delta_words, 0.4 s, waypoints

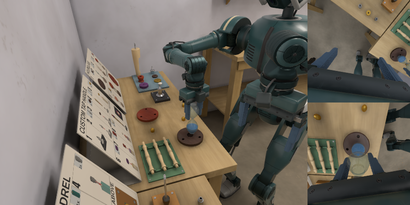R 127 478 680, -1 100 -1, 86 1 51, 48. L 248 343 392, 0 100 0, -57 0 82, 110. Base. Camera 1423, -4 52 85, 100 7 0

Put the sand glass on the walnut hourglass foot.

R left 6 down 6 near 2 close 3 L right 0 B500500500
